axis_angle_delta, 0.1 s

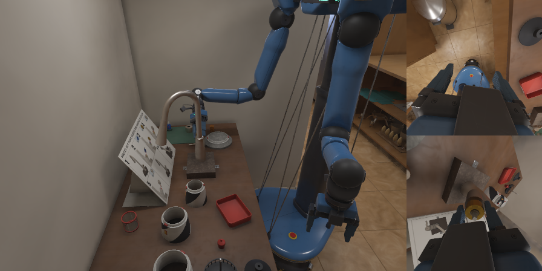R 526 -166 143, 20 68 -71, -43 71 56, 48. L 331 520 146, 0 0 -100, 78 -62 0, 94. Base. Camera 803 867 780, -24 -82 -51, -95 30 -4

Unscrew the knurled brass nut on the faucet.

right position: -0.1 0.0 0.0; rotation: 0.19 0.68 -0.71 13.5
left position: 0.0 0.0 0.0
base: 0.0 0.0 0.0
